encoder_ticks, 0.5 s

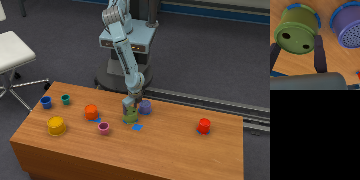R joints -12 69 20 93 -54 31 -6, 546 226 459, 0 -1 -100, -87 50 0, 68. Torso joints 306. Base. Camera 1645 521 1582, -73 -19 -66, -26 97 0
1916,2834,2276,3104,1437,2403,1976,68,306,0,0,2048

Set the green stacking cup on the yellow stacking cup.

1926,2799,2290,3124,1446,2425,1959,66,306,0,0,2048
